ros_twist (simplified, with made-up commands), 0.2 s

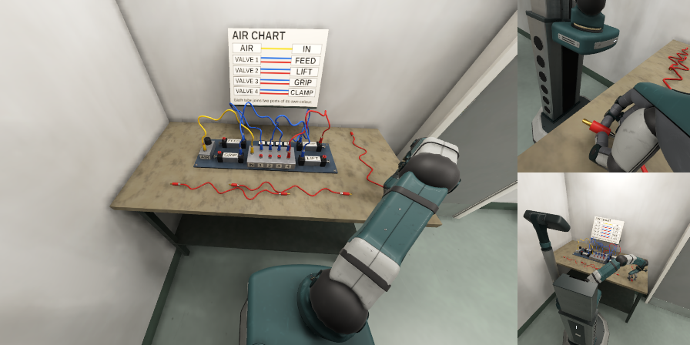R 375 -363 876, -45 -12 -88, -22 98 -3, 0, tips 17 36 105, 19 58 107, 6 44 63. Base. Head 0 49. Camera 18 172 1473, 66 0 -75, -1 -100 0

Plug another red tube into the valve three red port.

twist: {linear: {x: -0.002, y: -0.001, z: 0.061}, angular: {x: 0.00, y: 0.00, z: 0.00}}
gripper: {position: 0.000}
thumb: {thumb_x: 0.001, thumb_y: -0.022, thumb_z: 0.015}
index: {index_x: -0.003, index_y: 0.020, index_z: 0.015}
middle: {middle_x: 0.000, middle_y: 0.005, middle_z: 0.001}
cmd_vel: {linear: {x: 0.000, y: 0.000}, angular: {z: 0.00}}
head: {pan: 0.00, tilt: 0.00}
